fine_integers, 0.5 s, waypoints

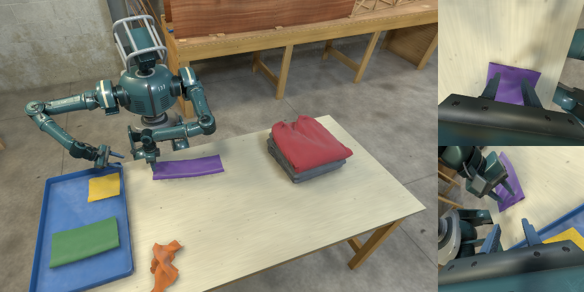R 295 -221 930, 0 76 -65, 90 -28 -33, 45. L 305 -65 853, 4 -1 -100, -98 20 -4, 44. Base. Camera 1320 -39 1938, -68 23 -70, 32 95 0
29489,-22088,93001,-19873,-12515,-5808,4544,30461,-6519,85338,-19713,24143,-480,4391,0,0,0

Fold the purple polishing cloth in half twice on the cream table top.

29485,-22102,92977,-19868,-12517,-5816,4544,35464,-6993,83614,-19946,24678,597,4391,5,-4,-1
